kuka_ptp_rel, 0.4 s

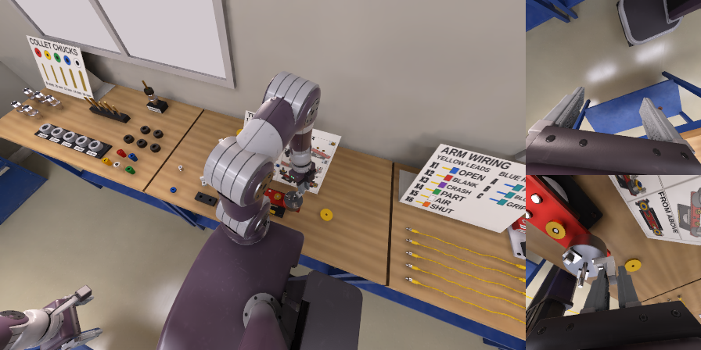R joints 104 4 62 95 -40 29 142, -73 -435 157, -28 15 -95, -48 -88 0, 18. L joints 1 16 40 100 0 24 56, 397 195 182, 0 0 -100, -84 54 0, 89. Torso joints 854. Base. Head -69 61. Camera -36 -63 862, 17 -46 -87, -93 -36 0

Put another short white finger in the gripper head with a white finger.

R: PTP_REL {A1 -1.64, A2 -4.88, A3 -4.93, A4 5.69, A5 5.55, A6 3.24, A7 -6.13}
